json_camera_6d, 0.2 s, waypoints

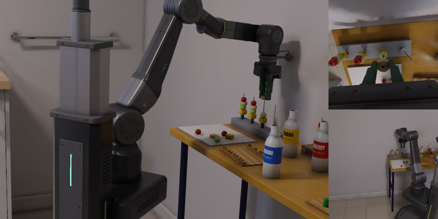R 372 -50 2006, -4 97 22, 41 22 -88, 27. Base. Camera 1352, 4 -97 -22
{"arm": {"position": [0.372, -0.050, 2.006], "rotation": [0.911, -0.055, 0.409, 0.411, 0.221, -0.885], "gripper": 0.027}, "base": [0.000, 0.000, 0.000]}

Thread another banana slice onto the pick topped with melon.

{"arm": {"position": [0.372, -0.045, 2.007], "rotation": [0.911, -0.056, 0.409, 0.411, 0.221, -0.885], "gripper": 0.022}, "base": [0.000, 0.000, 0.000]}
